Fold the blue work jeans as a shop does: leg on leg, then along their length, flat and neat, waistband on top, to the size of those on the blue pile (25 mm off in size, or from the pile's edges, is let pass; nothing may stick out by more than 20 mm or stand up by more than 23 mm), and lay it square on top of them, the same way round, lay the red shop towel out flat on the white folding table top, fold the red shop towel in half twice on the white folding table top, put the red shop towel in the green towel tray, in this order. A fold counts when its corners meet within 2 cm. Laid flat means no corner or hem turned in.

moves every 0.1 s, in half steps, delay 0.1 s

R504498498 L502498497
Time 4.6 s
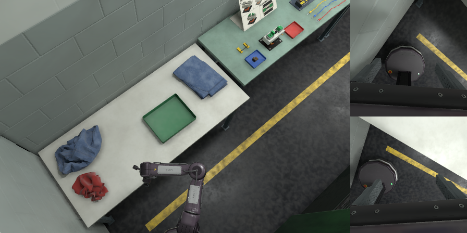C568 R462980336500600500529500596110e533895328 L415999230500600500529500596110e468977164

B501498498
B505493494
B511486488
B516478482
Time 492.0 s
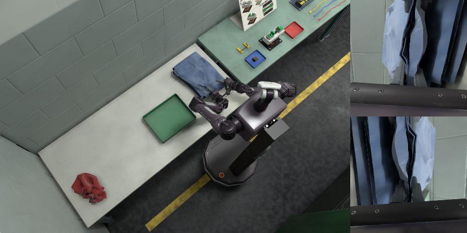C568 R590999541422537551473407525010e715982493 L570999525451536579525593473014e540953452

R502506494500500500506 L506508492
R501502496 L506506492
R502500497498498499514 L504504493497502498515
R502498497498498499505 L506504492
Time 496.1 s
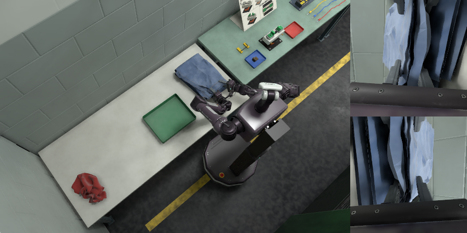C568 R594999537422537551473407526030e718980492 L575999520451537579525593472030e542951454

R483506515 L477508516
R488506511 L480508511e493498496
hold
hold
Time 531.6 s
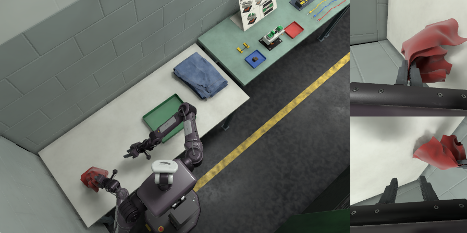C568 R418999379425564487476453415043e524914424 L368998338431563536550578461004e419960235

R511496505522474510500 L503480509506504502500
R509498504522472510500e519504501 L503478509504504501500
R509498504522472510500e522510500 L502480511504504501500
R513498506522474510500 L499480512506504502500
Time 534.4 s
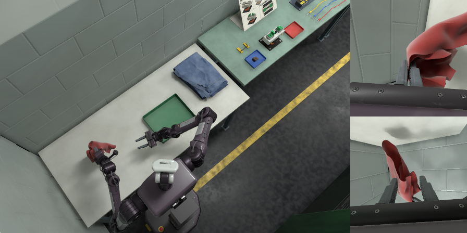C568 R436993394409525468533500405043e554921419 L375956377445550567532587461004e419973262

hold
hold
L501500498
R501498496 L499500497
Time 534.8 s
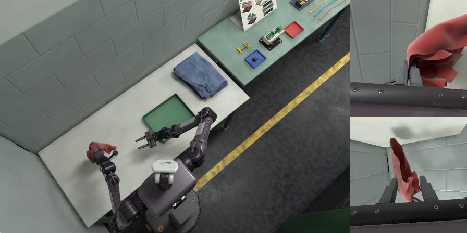C568 R436993393409526469533500405043e554921419 L374956376445550567532587462004e419973262

hold
hold
hold
hold
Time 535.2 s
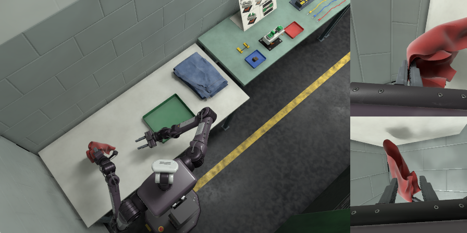C568 R436993393409526469533500405043e554921419 L374956376445550567532587462004e419973262

hold
hold
hold
hold
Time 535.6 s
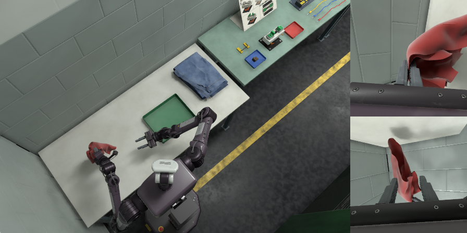C568 R436993393409526469533500405043e554921419 L374956376445550567532587462004e419973262

hold
hold
hold
hold
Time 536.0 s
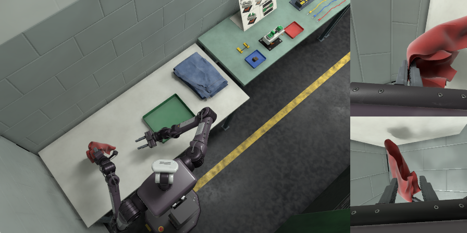C568 R436993393409526469533500405043e554921419 L374956376445550567532587462004e419973262

hold
hold
hold
hold
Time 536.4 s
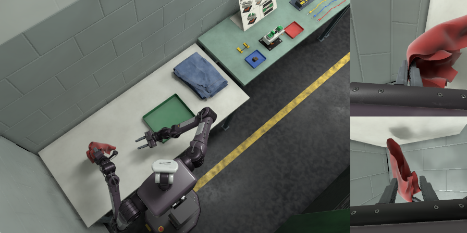C568 R436993393409526469533500405043e554921419 L374956376445550567532587462004e419973262

hold
hold
hold
hold
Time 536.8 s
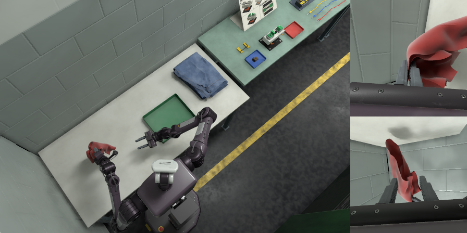C568 R436993393409526469533500405043e554921419 L374956376445550567532587462004e419973262

hold
hold
hold
hold
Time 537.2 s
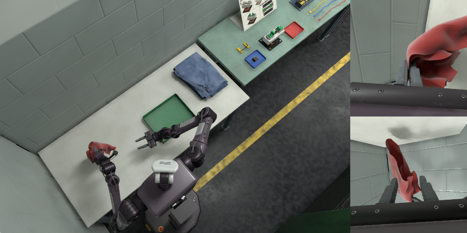C568 R436993393409526469533500405043e554921419 L374956376445550567532587462004e419973262

hold
hold
hold
hold
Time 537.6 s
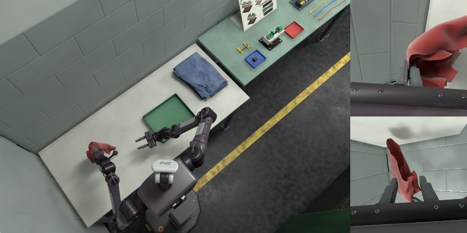C568 R436993393409526469533500405043e554921419 L374956376445550567532587462004e419973262

hold
hold
hold
R501498496487506498489 L501498503500498500500
R501496496475514498500 L500496507500496500500
